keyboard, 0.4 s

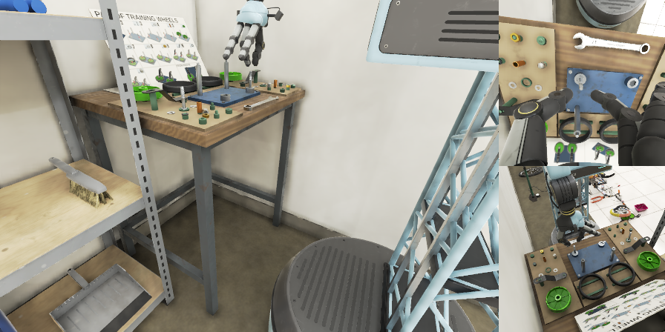R 11 82 949, -2 100 -5, -48 -5 -88, 32, tips 0 -28 176, 30 124 157, 0 26 178, -30 122 159. Base. Camera 1012, 2 49 87, 100 -3 0

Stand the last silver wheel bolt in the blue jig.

> a27 r12 s35 q3
